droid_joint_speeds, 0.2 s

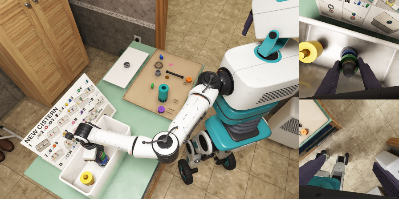R joints 123 48 -85 115 124 -106 73, 335 -191 1179, 0 0 -100, 0 -100 0, 128. L joints 90 131 -98 76 -88 83 15, 14 742 923, 0 -1 -100, 94 -33 0, 46. Torso joints 397. Base. Camera -344 604 1849, 53 -16 -83, -30 -96 0

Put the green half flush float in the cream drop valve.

[0.01, 0.00, 0.00, -0.01, 0.01, -0.01, 0.00, 0.00, 0.21, -0.02, -0.25, -0.05, -0.11, -0.13, -0.01, 0.72, -0.004, 0.000, 0.000, 0.00]
